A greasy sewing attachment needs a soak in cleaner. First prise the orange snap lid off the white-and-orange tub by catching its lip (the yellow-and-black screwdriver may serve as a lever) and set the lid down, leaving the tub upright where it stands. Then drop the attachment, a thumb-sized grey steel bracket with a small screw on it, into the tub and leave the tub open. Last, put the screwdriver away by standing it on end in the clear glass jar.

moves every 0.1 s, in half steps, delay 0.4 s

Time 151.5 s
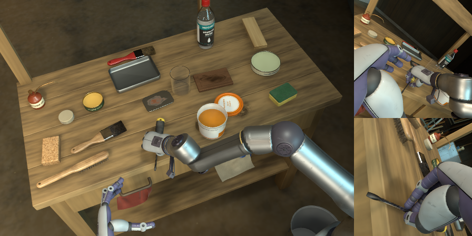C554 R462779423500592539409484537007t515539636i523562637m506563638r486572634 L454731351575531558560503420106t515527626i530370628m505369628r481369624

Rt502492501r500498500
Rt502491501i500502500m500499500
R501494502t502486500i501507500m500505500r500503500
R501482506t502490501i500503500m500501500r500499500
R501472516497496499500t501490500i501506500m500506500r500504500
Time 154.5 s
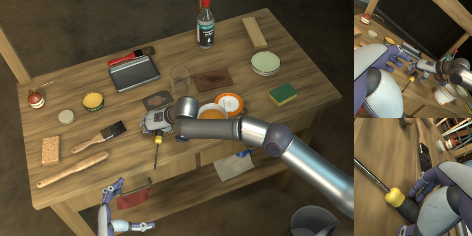C554 R464778444500595532401497511050t517519637i526585638m505585638r485585634 L454731351575531558560503420106t515527626i530370628m505369628r481369624

Rt500504500i500496500m500495500r500495500
Rt500504500i500496500m500495500r500495500
Rt500504500i500496500m500495500r500495500
Rt500504500i500496500m500495500r500495500
Rt500504500i500496500m500495500r500495500
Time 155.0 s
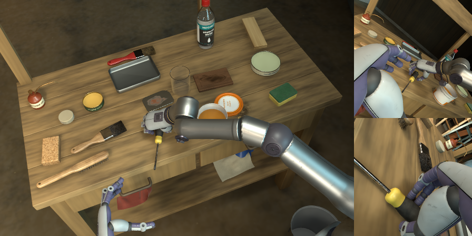C554 R464778444500595532401497511036t517525637i525578638m506576638r486577634 L454731351575531558560503420106t515527626i530370628m506369628r481369624

Rt500499500i500496500m500501500r500495500
Rt500501499i500501500m500499499
Rt500511497i500497499m500496498
Rt501522495i499491498m500493498r500497499
Rt502528492i499486496m500491497r500495498
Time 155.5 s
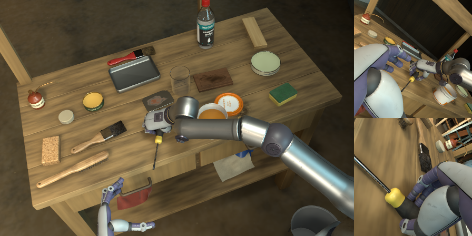C554 R463778444500595532401497511030t517527637i524573638m505573638r487570634 L454731351575531558560503420106t515527626i530370628m506369628r481369624

Rt502525492
Rt501525492i499486495m500490496
hold
Ri499486496
Rm500491497
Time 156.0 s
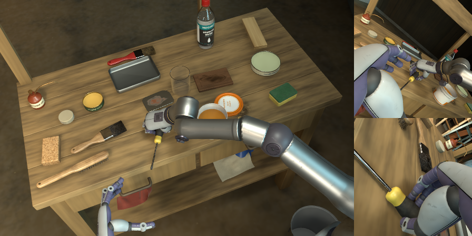C554 R464778444500595532401497511026t518530636i524573638m505572638r487569634 L454731351575531558560503420106t515527626i530370628m505369628r481369624

hold
hold
R499482494
R500460488
R506430494504502500500
R513410506509506499500
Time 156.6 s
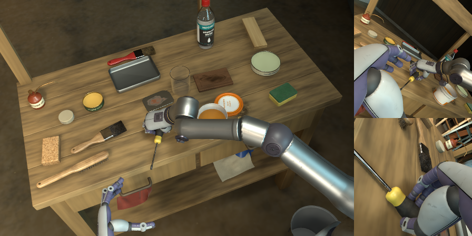C554 R464778444500595532401497511026t518529637i524573638m505572638r487569634 L454731351575531558560503420106t515527626i530370628m505369628r481369624

R522404529515508498500
R530414549518510496500
R530422557521512496500
R529426555521512496500
R533428557526512496500
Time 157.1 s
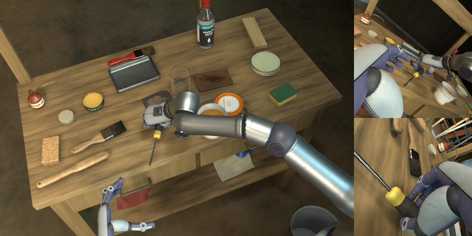C554 R465762444501593536401496513026t518530637i524573638m505572638r487569634 L454731351575531558560503420106t515527626i530370628m505369628r481369624

R536432562527514495500
R540438565530516496500 L500500500
R539452563532518495500
R540454562535518495500
R535464556534516493500
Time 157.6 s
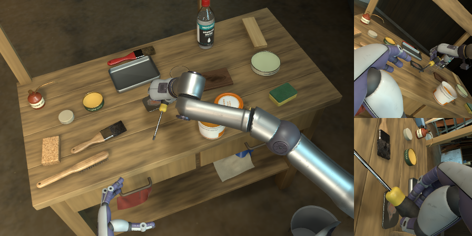C554 R475741460510583555403496523026t518530637i524573638m505571638r487568634 L454731351575531558560503420106t515527626i530370628m505369628r481369624

R534470555532516495500
R531478554532516495500
R531478554535516495500
R531482554535516495500
R534484555532516495500t499525492m500490496r500497499
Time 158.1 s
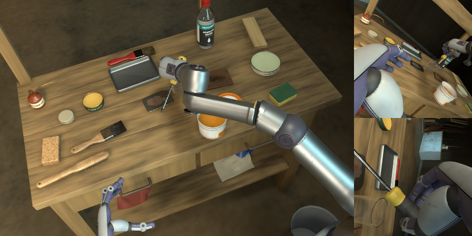C554 R486727478524563574407492537026t518530637i524573638m506572638r487568634 L454732351575531558560503420106t515527626i530370628m506369628r481369624

R535486553532516495500
R536486555532518495500
R534486555532516495500
R526490543526512496500
R517492527518508498500
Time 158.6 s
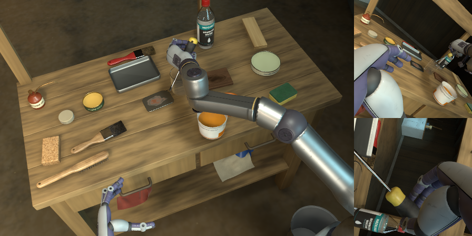C554 R496720493538538584413483547026t517530637i524573638m506571638r487569634 L454732351575531558560503420106t515527626i530370628m506369628r481369624

R506496513509504499500
R502500503503502498500
hold
hold
R497514499
